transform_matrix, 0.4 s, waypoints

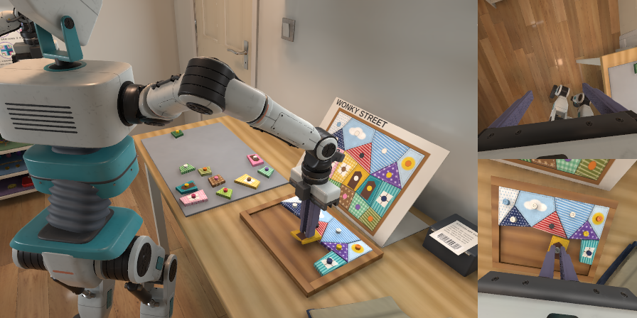R -41 -653 837, 0 0 -100, -78 -63 0, 12. L 332 280 1045, 0 0 -100, 50 -87 0, 128. Base. Camera -713 -571 1451, 85 13 -52, 15 -99 0
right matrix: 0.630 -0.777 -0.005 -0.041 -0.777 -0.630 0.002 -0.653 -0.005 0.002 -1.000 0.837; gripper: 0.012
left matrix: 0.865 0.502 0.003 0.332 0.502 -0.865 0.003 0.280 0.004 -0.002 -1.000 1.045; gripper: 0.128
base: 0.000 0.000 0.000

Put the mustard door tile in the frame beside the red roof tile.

right matrix: 0.630 -0.777 -0.005 -0.039 -0.777 -0.630 0.002 -0.652 -0.004 0.002 -1.000 0.834; gripper: 0.000
left matrix: 0.872 0.490 0.000 0.331 0.490 -0.872 -0.003 0.280 -0.002 0.003 -1.000 1.045
